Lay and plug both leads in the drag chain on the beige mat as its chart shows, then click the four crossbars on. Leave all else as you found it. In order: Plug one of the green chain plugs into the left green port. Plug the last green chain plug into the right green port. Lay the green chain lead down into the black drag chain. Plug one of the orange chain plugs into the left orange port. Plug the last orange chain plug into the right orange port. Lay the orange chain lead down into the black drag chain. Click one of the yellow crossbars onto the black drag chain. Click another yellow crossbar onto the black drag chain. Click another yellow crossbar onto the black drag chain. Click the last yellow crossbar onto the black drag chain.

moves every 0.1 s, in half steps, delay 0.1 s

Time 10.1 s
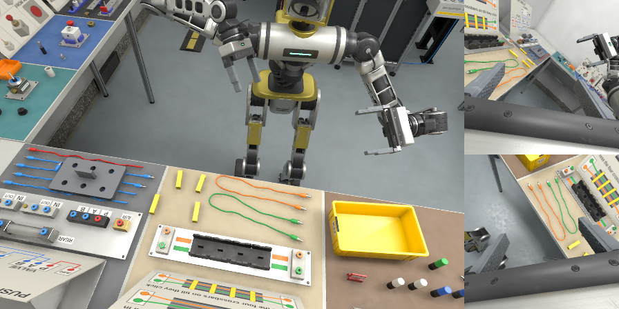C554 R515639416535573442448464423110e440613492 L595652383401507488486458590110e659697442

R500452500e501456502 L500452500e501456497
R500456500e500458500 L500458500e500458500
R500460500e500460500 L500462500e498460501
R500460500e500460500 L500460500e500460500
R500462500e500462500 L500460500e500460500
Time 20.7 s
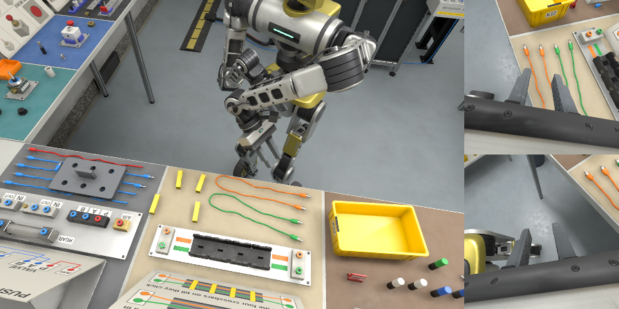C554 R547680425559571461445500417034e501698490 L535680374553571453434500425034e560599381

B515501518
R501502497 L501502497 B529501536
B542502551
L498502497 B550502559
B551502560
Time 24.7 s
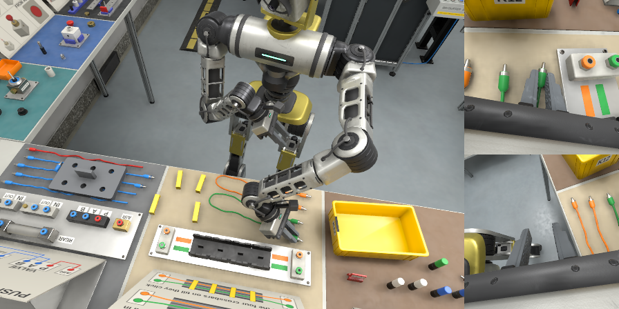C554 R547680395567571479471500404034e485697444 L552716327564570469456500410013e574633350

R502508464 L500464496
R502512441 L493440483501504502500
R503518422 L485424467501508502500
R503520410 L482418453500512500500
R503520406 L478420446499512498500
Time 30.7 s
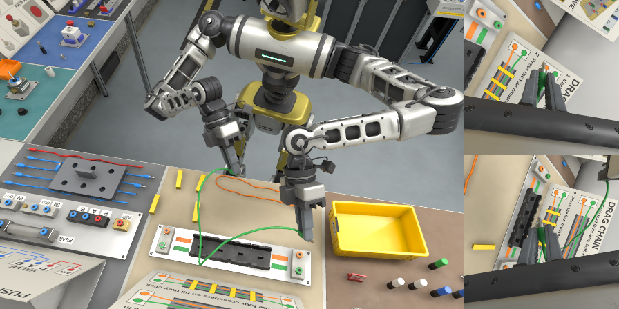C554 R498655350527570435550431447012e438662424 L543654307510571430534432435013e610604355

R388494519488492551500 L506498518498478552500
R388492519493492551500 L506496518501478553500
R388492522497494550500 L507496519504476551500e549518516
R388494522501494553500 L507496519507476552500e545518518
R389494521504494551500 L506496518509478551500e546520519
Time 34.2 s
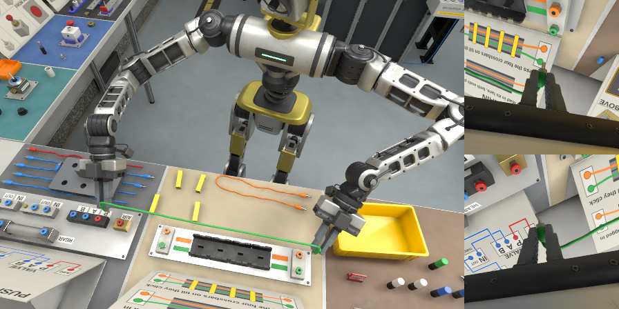C554 R414677333495567426597486481012e422653444 L553682305458567439588514455013e638626366

R471526494511500519500 L478544483495510480500
R484532500505500509500 L489546485498504489500
R491526501 L497536490
L499516498
R500502500500500500500
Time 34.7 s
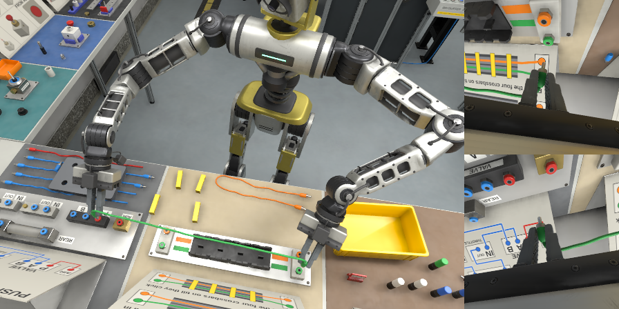C554 R408684332487570430598500481012e423653442 L549692301464571439586500449013e631628360

hold
L502500499
hold
hold
R498504501 L502510499
R497510502 L503524498500502500500
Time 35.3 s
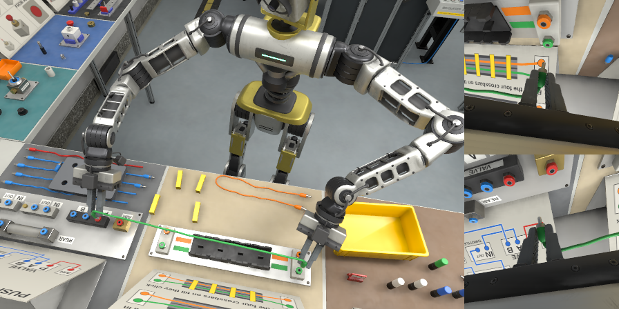C554 R408684332487570430598500481012e423653442 L549693301464571439586500449013e631628360

R497514502 L502532499
R497514502 L502530499
R497514502501500502500 L503526501
R497514502 L500520500
R497510502 L500516500
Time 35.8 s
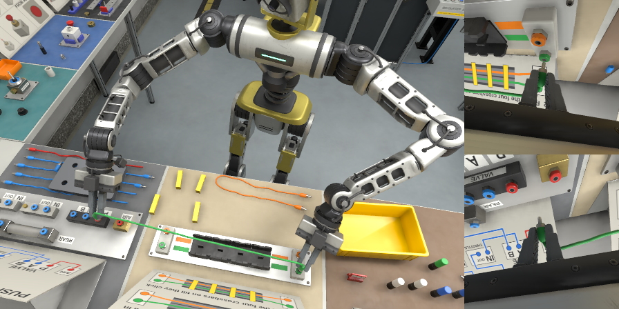C554 R408688332487571431598500482012e423655442 L549700301463571440586500448013e630632360

L502512499
L502510499
hold
hold
L504514500502498499500
L504520500503498498500
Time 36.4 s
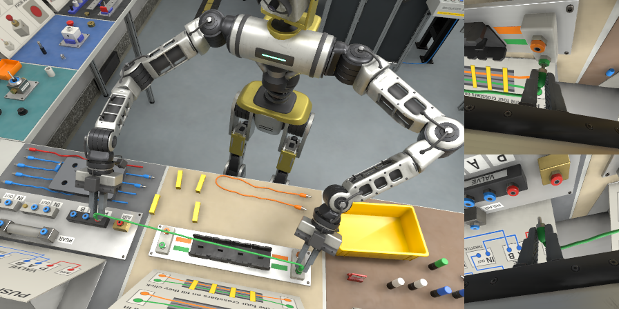C554 R407689333487571431598500482012e423655442 L549701301463571439586500448013e629633360

L507524500
L508530502505498497500
L510536501e493502495
L510536501507498496500
L511534503
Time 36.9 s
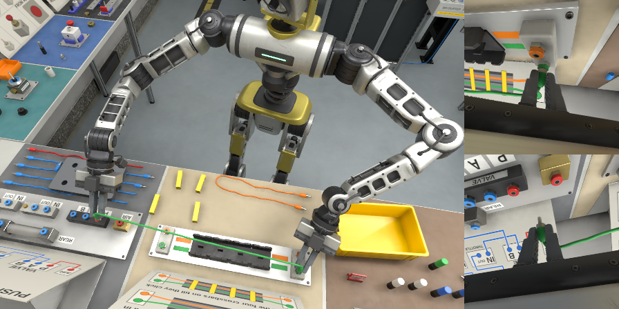C554 R408689333487571430598500482012e423655442 L549704301463570439586500448013e629633359

L510532501
L507522500505498497500
L504512500503498498500
L502506499
L501502497502500499500
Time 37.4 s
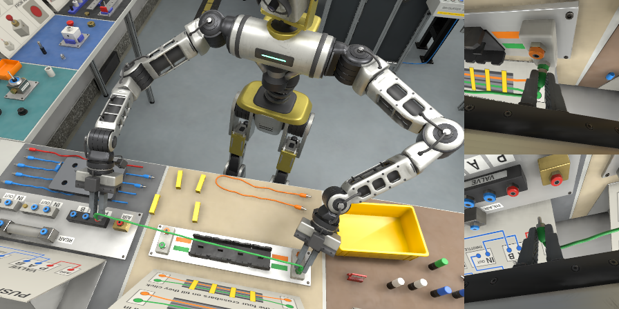C554 R408689333487571431598500482012e423655442 L549704301463571439586500449013e629633359

L501500497
hold
hold
L500500500
hold
hold
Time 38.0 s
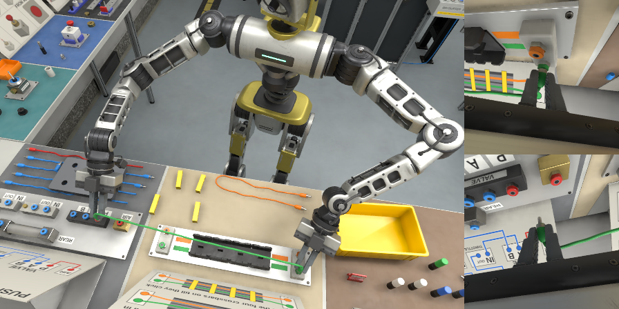C554 R408689333487571431598500482012e423655442 L549704301463571440586500448013e629633359

hold
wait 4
L500500500500500500522
hold
hold
hold
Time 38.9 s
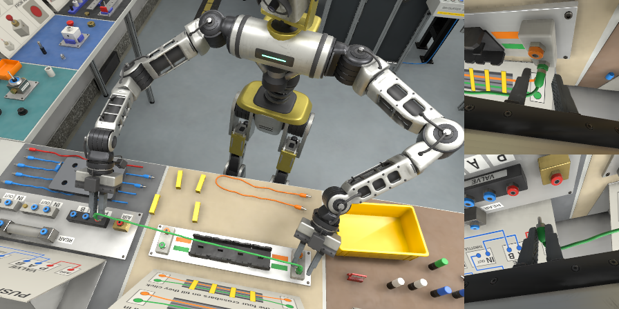C554 R407689333487571431598500482012e423655442 L549704301464571440586500448035e629633359

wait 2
L502494503
R497504502 L508476514
R497508502 L517452525
R497508502 L523430535
R496510500 L521416539
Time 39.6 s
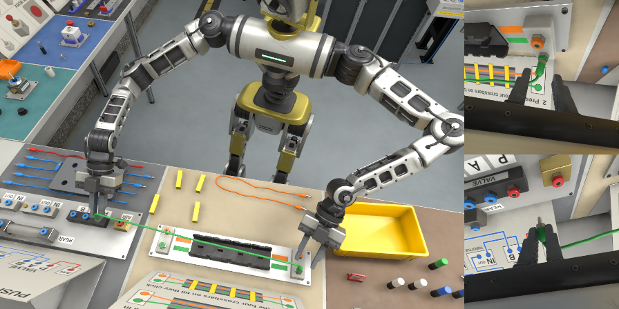C554 R407690333487571431598500482012e423656442 L553694306463571440586500448035e635629364

R496510500 L506408538502504499500
R496510500 L481412534502510499500
R494506501 L439440527502522496500e481468483
R496504500 L406468518504532495500e445470458
R496504500 L390488514504536495500e429474451
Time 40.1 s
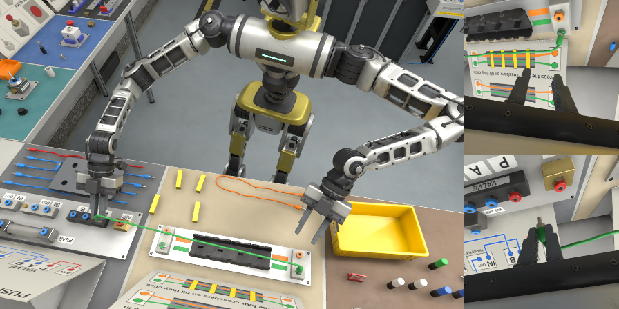C554 R407692333487571431598501482012e424656442 L542675314456573447577500436035e634621363

L387498513505536497500
R497500502 L389498512504536495500
L389498512504536495500
R496502500 L389500512504536495500
R496502500501500497500 L389500512504536495500
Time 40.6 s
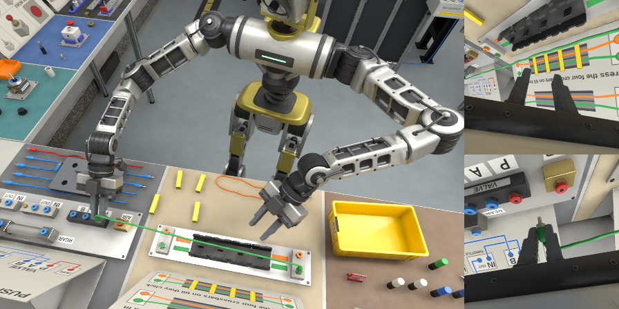C554 R406693333487571431598501482012e424657442 L512675317445577468550500414035e610618352

L391500513501534495500e402502479
R497500499 L393498512501534495500e399508485
R497502502 L393500512501536495500e394516493
R497506502 L396508508501536495500
R496510500 L405524500500530496500
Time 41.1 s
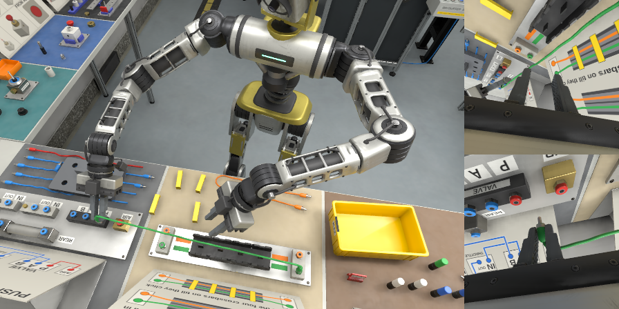C554 R406694333488571431598500482012e424657442 L482675321442581489519500402035e582622349

R496514500 L422540490500524496500
R497518502 L457550481499514498500
R498516501 L485548479
R498508501 L500528484
hold
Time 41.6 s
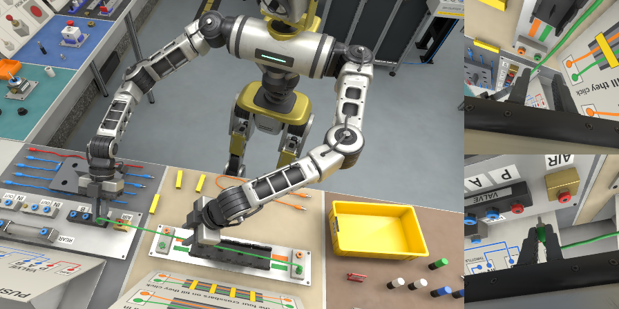C554 R406697333488571431598500482012e425658442 L471686317443582496507501400035e566632352

hold
hold
hold
L500504500500500500466
R500500500498502501500 L500520500
R502500496 L497538499
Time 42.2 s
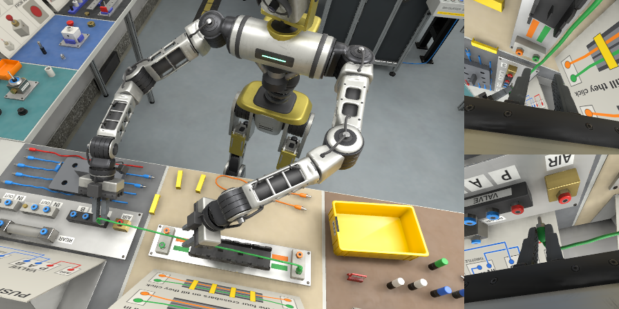C554 R406697333487571431598500482012e425658442 L471687317442582496508500400011e566633352

R502500496 L497548499
R503500498 L498550501
R505500497 L500548500499500498500e488520507
R505500497 L499548498e485522511
R505500497 L499548498e485526511
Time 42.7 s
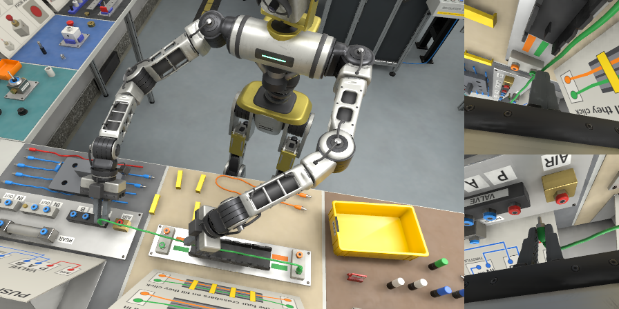C554 R408698332487571430598500481012e425659442 L470699317443582495507500400000e563640355

R505500497 L498546501e488526512
R503500498 L498540501e487522510
R503498498 L497534499
R504498500 L498528501
R503498498 L500526500
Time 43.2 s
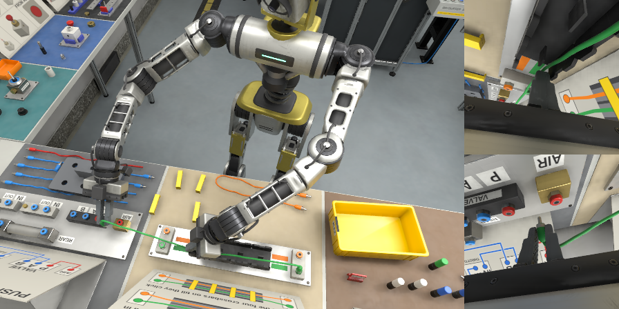C554 R410698331487571430598500481012e426659441 L470710317443582495507500400000e560646357

R500500500
L498508501
hold
hold
R508476498500504500500
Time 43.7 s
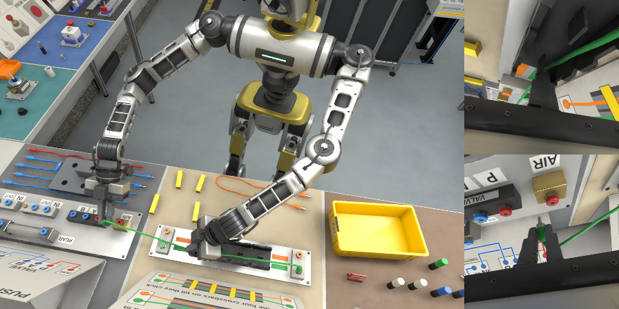C554 R410698331487571430598500481012e426659441 L471712317443582495507499400000e560647358

R520450495500506500500
R532428491500510500500
R543418486500512500500
R555414484500512500500
R565422480500512500500
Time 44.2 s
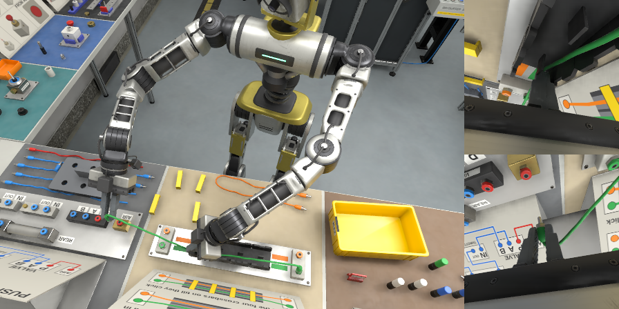C554 R421679329481571432596500473012e426655436 L471712317443582495507499400000e560647358

R576438476500514500500
R588456472500514500500e530486441
R595482468500512500500e539492440
R592506467500512500500
R573536474500510500500
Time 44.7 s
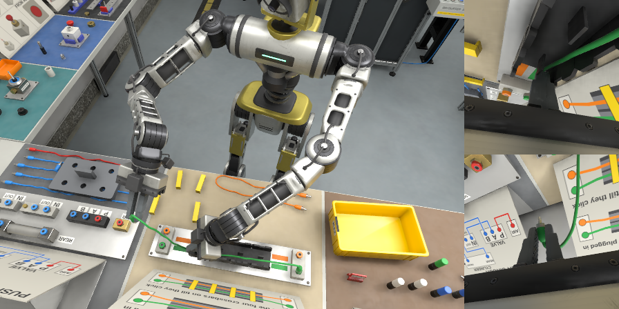C554 R445670321472570435592501461012e435653421 L471712317443582495507499400000e559647358

R550558482499506498500
R524574490
R506576494500500500500
R496570498
R493558500
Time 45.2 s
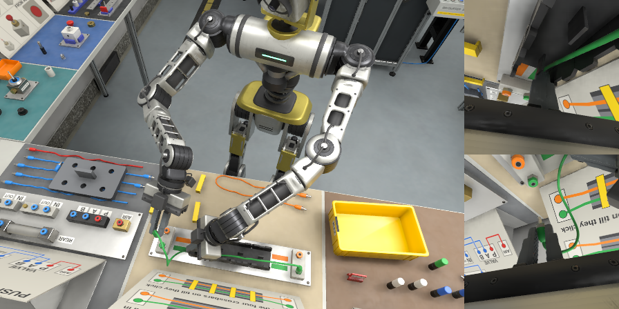C554 R451688318470570435591500458012e441661420 L471712317443582495507499400000e560647358

R496534500
R498512501
hold
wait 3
R498502497
hold
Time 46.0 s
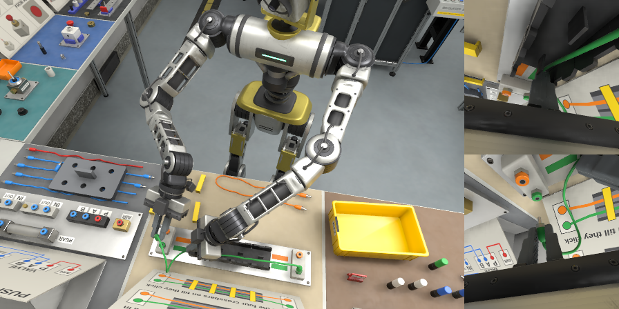C554 R451692319470570435591500458012e441663421 L471712317443582495507499400000e560647358

hold
hold
R502516499
R503530501502500499500e501506502
R503536501e502506503
R500530500
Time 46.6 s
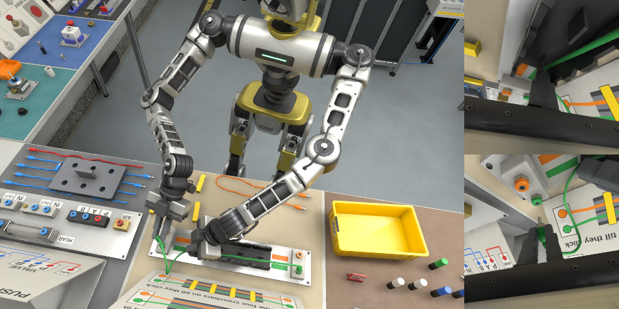C554 R451696319470571436591500458012e442664421 L471712317443582495507499400000e560647358

R500524500
R499520498
R499516498
R500514500
R500510500
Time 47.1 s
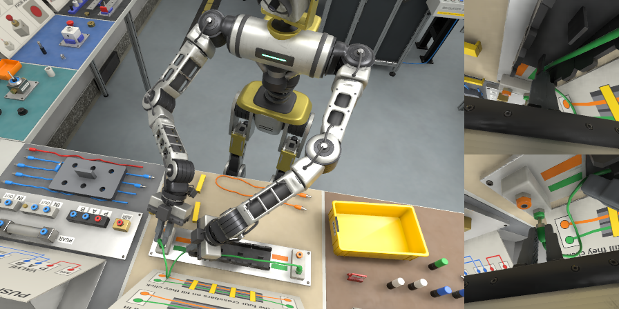C554 R451701318471571436591500458012e443665422 L471712317443582495507499400000e560647358

R500508500
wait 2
R498516501503500498500
R498524501
R497530502506502499500
R496534505
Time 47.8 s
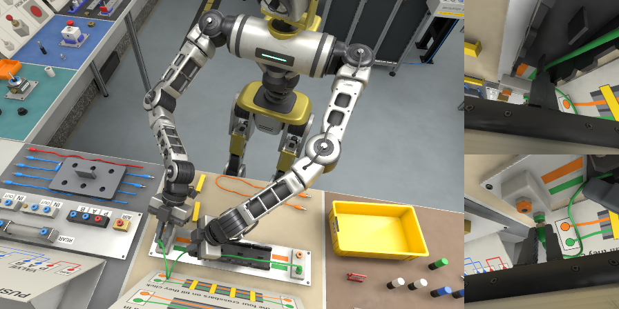C554 R451702319471570435591500458012e444666422 L471712317443582495507499400000e559647358

R496540505508500498500
R497542506510500497500
R497540506 L496510500
R497538506
R498526504506500499500
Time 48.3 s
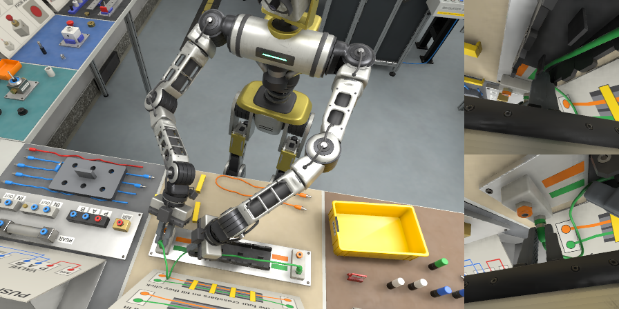C554 R451704319470570435591500458012e444667422 L471712317443582495508499400000e559647358

R498516501503500498500
R497508499503500498500
R499502498502500499500
R499500498
hold
hold
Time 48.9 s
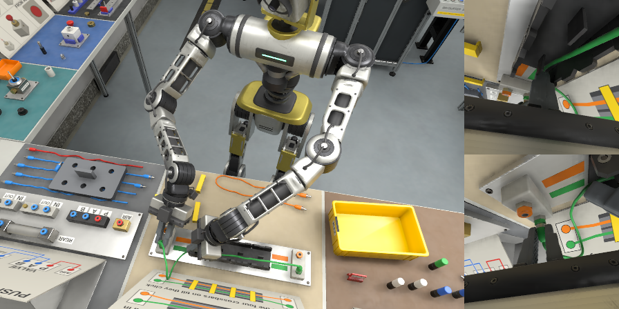C554 R451704319471571435591500458012e444667422 L471712317443582495507500400000e560647358

R499500498500500500522
hold
hold
hold
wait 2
R500492504 L498500501
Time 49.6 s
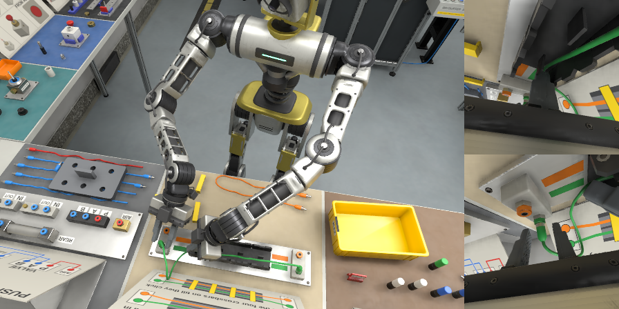C554 R452703318470570435591500458034e444667422 L471712317443582495507500400000e559647358

R506476515 L504486502
R511456526 L512464505
R516438535e474482511 L522444506
R516430535 L525432515
R512430528 L527426526e555442475
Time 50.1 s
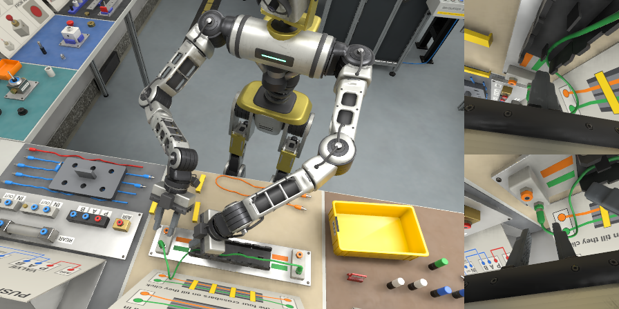C554 R455690326471570435591500458034e438663425 L475701319443582495508499400000e569639352

R510430522 L528424532e553440480
R509434520 L526428533e546444487
R507442517 L522438529
R505456513 L519452524
R503472510 L512468516
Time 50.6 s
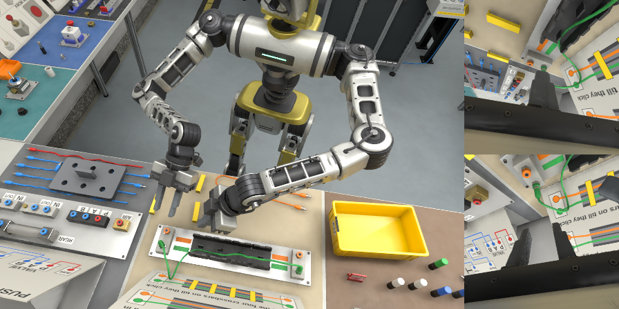C554 R457674331471570435591500458034e436658424 L481683327443582495508499400000e581625349

R502488503 L504486507
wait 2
R500500500
L500500500
hold
R501500502
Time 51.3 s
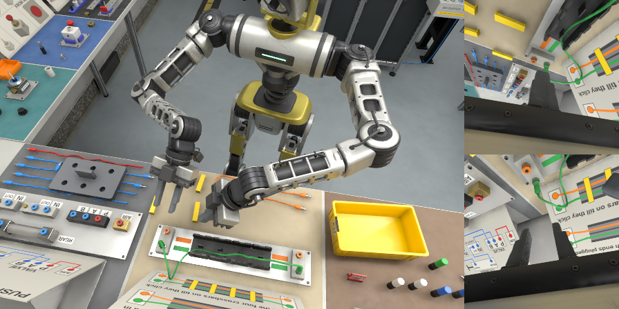C554 R457672331471571435591500458034e436657423 L482681328443582495507500400000e582624349

hold
hold
hold
R510504508496502489500 L516504504487498498534
R523508519492506475500 L535506508472498496500
R536512530490508464500 L552506514462498490500
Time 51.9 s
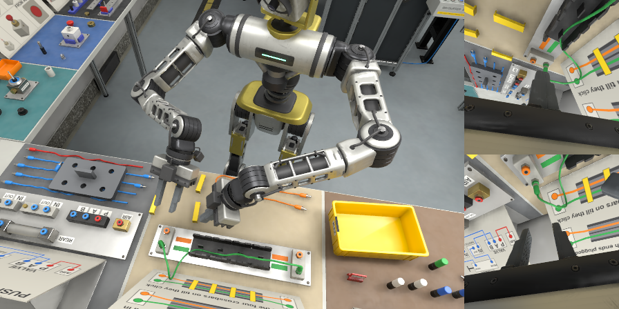C554 R459673333474571434590493457034e435660426 L484682328444582489508493401016e586621348

R544514535488508456500 L564510518455496482500
R546516538490510451500 L569512520454494473500e511454507
R546516538495512447500e500540539 L571510519457494467500e495460507
R547518540499512447500e502534538 L574510519462494460500e482466508
R548516542502510448500 L575510521468494454500e466466509
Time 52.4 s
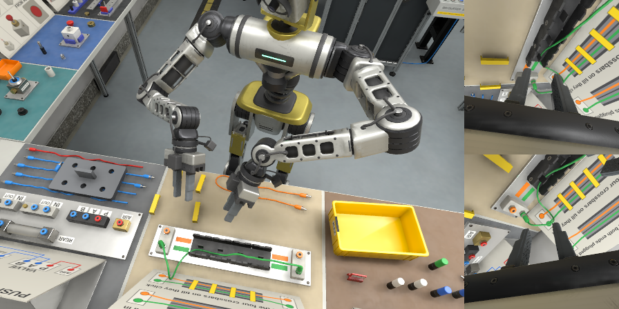C554 R471676343499571430573452451034e435670436 L503684333463581454505453412034e588610350

R548518542506510448500 L576512523475494450500e458466511
R548518542512510449500 L575512525483494447500
R548518542517510450500 L576512527493492444500
R549516543520510451500 L576510527501492442500
R547516544524510454500 L576510530509492441500
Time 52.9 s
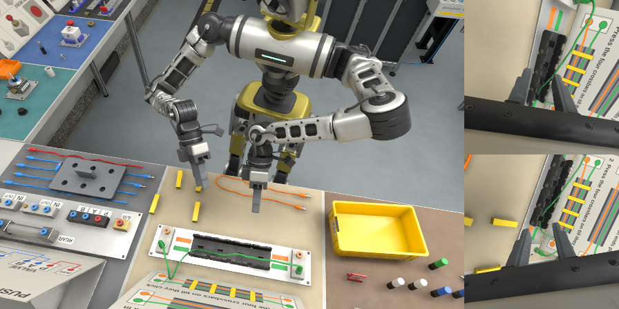C554 R484681354528571436537430439034e439679445 L523687340505579439483441421034e577604353

R545516545528510456500 L575510533518492443500
R547516544530510457500 L574512535526492450500
R548516546534510459500 L572512536533492453500
R546518547537510464500 L568510537537492460500
R543518546541510467500 L562510535539492468500e515510494
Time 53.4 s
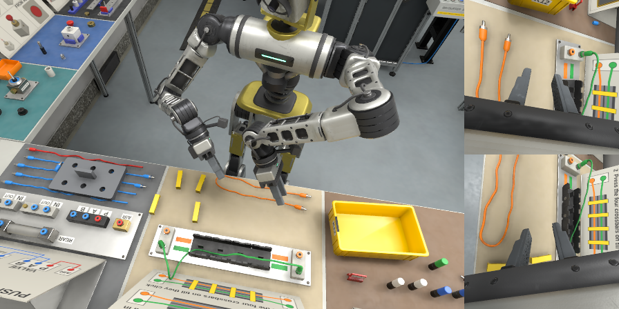C554 R497685367552571452503443418034e445686450 L544690349547578458466472410034e575606353

R543516546543512470500 L549508529535494477500
R543516546545510474500 L535506521528496484500
R543516546547510477500 L519502512516496491500
R540514544545510483500
R531512537537506488500 L500500500500500500500
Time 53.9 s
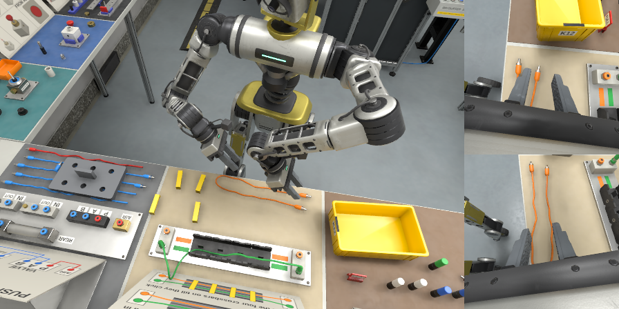C554 R509690380566571475482483403034e451690450 L554692354561577480468500405034e578608352

R522510526527504491500
R513506513514502496500
hold
R500500500500500500500
hold
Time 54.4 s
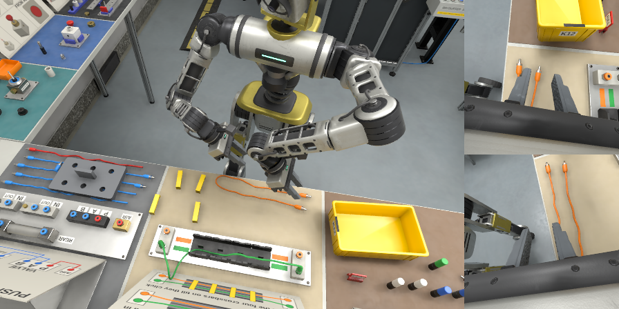C554 R513692385569571486479501402034e453691450 L554692354561577479468500405034e578608352

L500504500
L502522499
L505542497
L507560496
L507570496e495556491
L509564495e502556492
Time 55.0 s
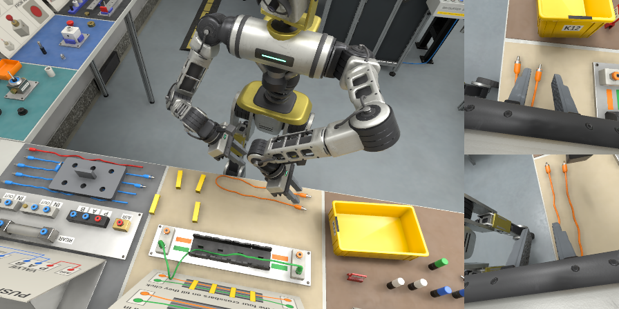C554 R513692385569571485479500402034e453691450 L555702354561577479468500405034e576617350

L511550496e504546495
L510536497e511532496
L510528497e514530496
L510524497e512524497
L511522498e509524499
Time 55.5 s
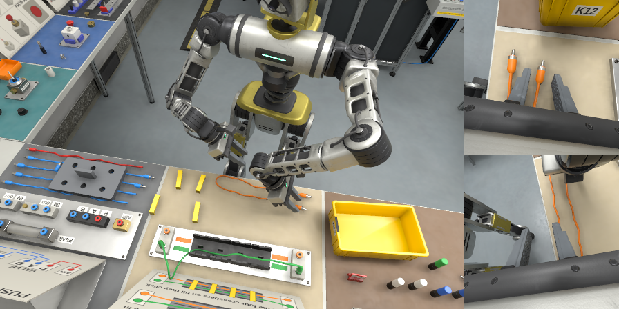C554 R513692385569571485479500402034e453691450 L558714353561577480468500405034e579627349

R500498500 L506512499e509518499
R500498500 L502504499e504508500
hold
hold
L502502499500500500466
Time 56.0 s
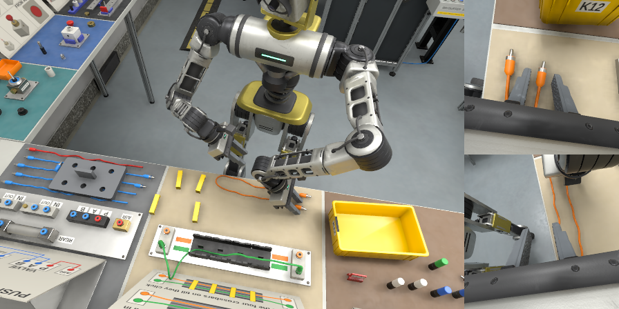C554 R513692385569571485479500402034e453690450 L559716352561577479468500405034e580629349

hold
hold
hold
hold
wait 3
R503500498 L501498497
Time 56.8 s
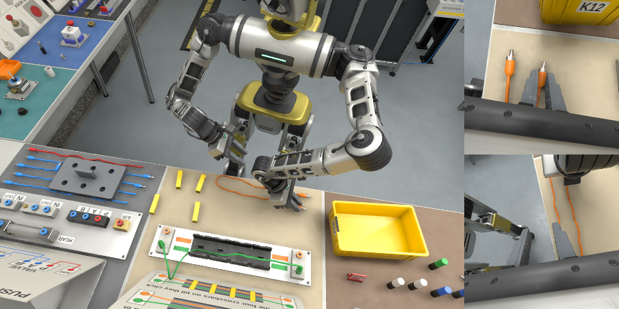C554 R513691385569571485479500402034e453690450 L559716353561577479468500405013e580629349

R520500491 L499478494500502500500
R541500483 L496456486500504500500
R559500475 L486452457500510500500
R572502469 L476460428500514500500
R581502464 L472468412500516500500e492476502
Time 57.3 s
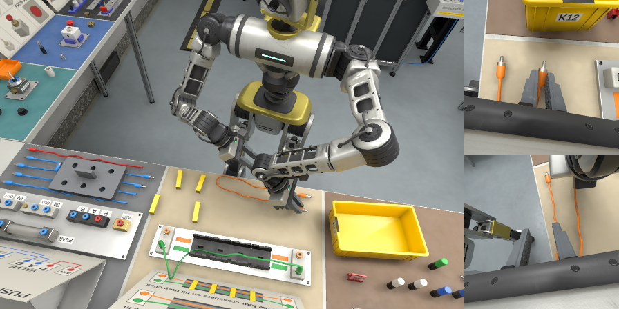C554 R526692379569571486479501402034e460691442 L556707343559577475461500408013e582623349

R585500464 L470472409500520500500e486476504
R585498464 L469474412498520501500
R584500465 L470476413498518501500
R580500467 L474480425498516501500
R574500468 L481484444500512500500
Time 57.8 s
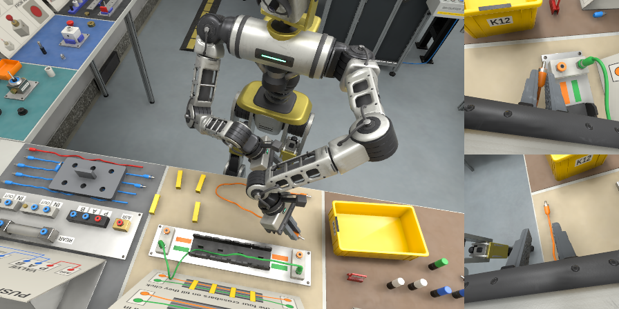C554 R549692369569571486479501402034e476690429 L548700320554577466447500415013e578619349

R561500473 L489490469500508500500
R546500480
R523500489
R507500496
hold
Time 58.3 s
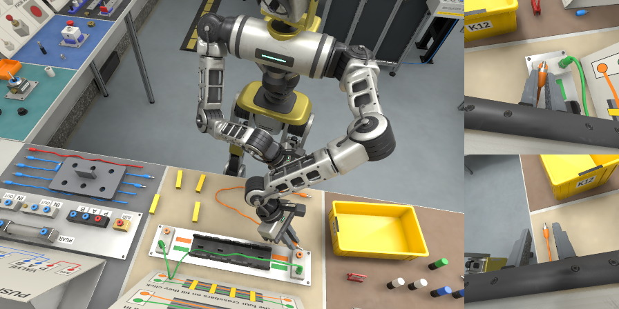C554 R559692365569571485479500402034e484688424 L546699316553577464444500417013e578619350

hold
R503520501500502500500
R507544500498504501500
R510560501498504501500
R512568500500504500500
R513562499
